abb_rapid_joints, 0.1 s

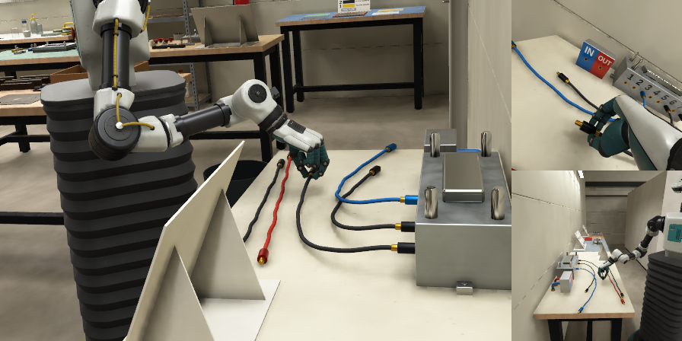R joints -21 32 121 1 -64 58, 364 -374 50, 13 9 -99, 82 -57 6, 11, tips 15 32 124, 24 60 126, 6 57 125, -10 40 63, -21 40 56. Torso joints 447. Base. Camera -146 -1771 521, 25 92 -29, 95 -28 -9
MoveAbsJ [-21.2,31.5,120.6,1.3,-64.4,58.4], vmax, fine, tool0;
g_MoveTo 11.3;
Set_thumb [14.8,32.1,124.0];
Set_index [24.0,59.6,125.5];
Set_middle [5.8,57.2,124.9];
Set_ring [-10.0,40.0,62.6];
Set_little [-20.9,39.6,55.9];
Set_torso [446.6];
Set_base [0.0,0.0,0.0];

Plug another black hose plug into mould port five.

MoveAbsJ [-18.3,30.1,122.9,-2.8,-76.6,67.7], vmax, fine, tool0;
g_MoveTo 0.0;
Set_thumb [17.3,55.5,115.3];
Set_index [21.4,47.5,121.4];
Set_middle [5.2,47.0,120.4];
Set_ring [-10.0,40.0,59.5];
Set_little [-20.9,39.6,53.9];
Set_base [-0.1,-0.1,0.0];
